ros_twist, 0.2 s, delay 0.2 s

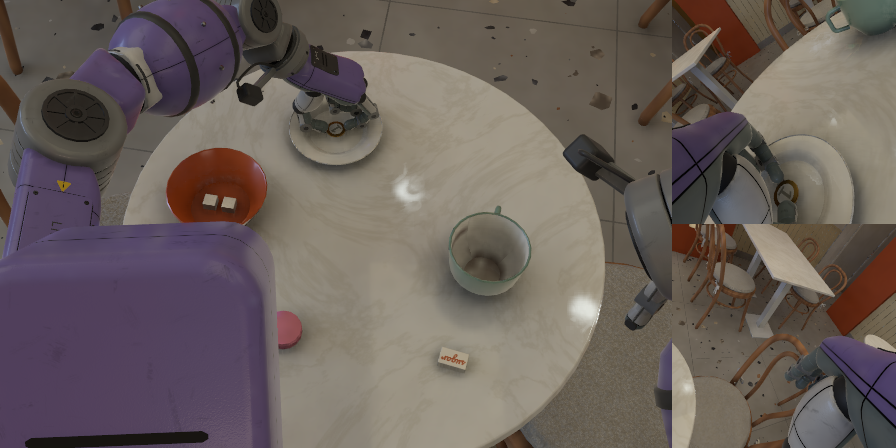R 580 40 1084, 0 0 -100, 100 0 0, 96, tips 15 -12 123, 21 106 124, 4 106 125, -13 107 122. L 578 519 755, 0 -1 -100, -87 50 0, 10, tips 18 -29 107, 18 -64 108, 6 -44 66, -10 -42 58. Camera 188 -54 1654, 29 43 -85, 82 -57 0

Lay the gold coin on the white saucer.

right_twist: {linear: {x: 0.000, y: 0.000, z: 0.000}, angular: {x: 0.00, y: 0.00, z: 0.00}}
right_gripper: {position: 0.096}
right_thumb: {thumb_x: 0.000, thumb_y: 0.000, thumb_z: 0.000}
right_index: {index_x: 0.000, index_y: 0.000, index_z: 0.000}
right_middle: {middle_x: 0.000, middle_y: 0.000, middle_z: 0.000}
right_ring: {ring_x: 0.000, ring_y: 0.000, ring_z: 0.000}
left_twist: {linear: {x: 0.000, y: 0.000, z: 0.000}, angular: {x: 0.00, y: 0.00, z: 0.00}}
left_gripper: {position: 0.016}
left_thumb: {thumb_x: -0.005, thumb_y: 0.016, thumb_z: -0.003}
left_index: {index_x: -0.005, index_y: -0.024, index_z: 0.000}
left_middle: {middle_x: 0.000, middle_y: 0.000, middle_z: 0.012}
left_ring: {ring_x: 0.000, ring_y: -0.001, ring_z: 0.011}
